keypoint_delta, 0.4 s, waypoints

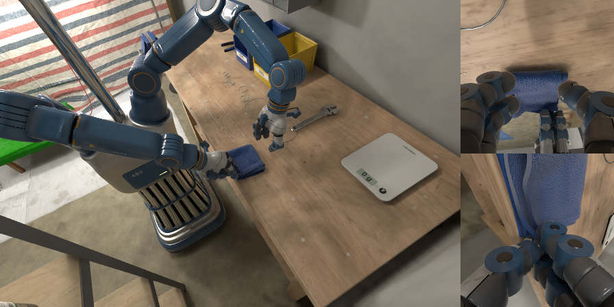R -84 597 375, 63 77 13, 75 -64 15, 0, tips 0 -4 116, 17 9 120, -17 3 117. L 41 557 459, -25 95 -16, 41 -5 -91, 40, tips 0 32 116, 15 -30 117, -15 -30 117. Camera 642, -12 80 59, 99 14 0

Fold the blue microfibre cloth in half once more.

R500490500t500511492i498488494m502495497 L500500500501500496498500504t500500501i500500500m500500500
